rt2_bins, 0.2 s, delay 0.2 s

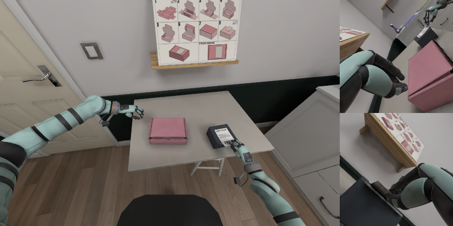R 401 -316 850, 81 15 -57, 56 11 82, 0, tips 13 34 104, 17 43 106, 4 44 105. L 519 162 924, 11 -41 -91, -24 88 -42, 6, tips 13 -30 104, 18 -48 105, 3 -49 106. Base. Head 0 42. Camera 130 0 1391, 67 0 -74, 0 -100 0

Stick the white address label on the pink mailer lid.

0 118 126 151 128 128 128 255 128 130 126 128 127 127 128 126 127 128 128 128 128 128 128 236 128 128 128 128 128 128 128 128 128 128 128 128 128 128
